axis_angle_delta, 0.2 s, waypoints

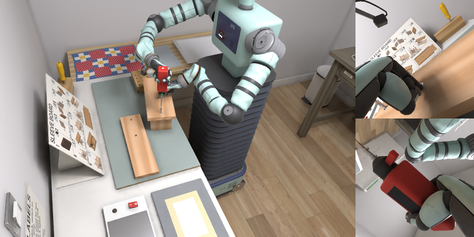R 456 148 1177, 47 88 -8, -88 47 1, 16, tips 8 27 101, 15 68 108, 2 44 101. L 402 22 987, 37 -13 -92, -93 6 -37, 0, tips 18 -37 68, 14 -42 105, 6 -36 63. Base. Camera 803 979 1867, -33 -63 -70, -91 42 5

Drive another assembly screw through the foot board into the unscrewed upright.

right position: 0.4 0.0 -0.8; rotation: 0.80 -0.33 -0.51 0.8; gripper: 0.2; thumb: 1.0 3.8 -2.3; index: 0.1 -2.2 -0.3; middle: 0.3 -1.0 -0.5
left position: 0.2 0.0 -1.6; rotation: 0.19 0.98 -0.02 1.6; index: 0.1 0.8 -0.3; middle: 0.0 0.0 0.0
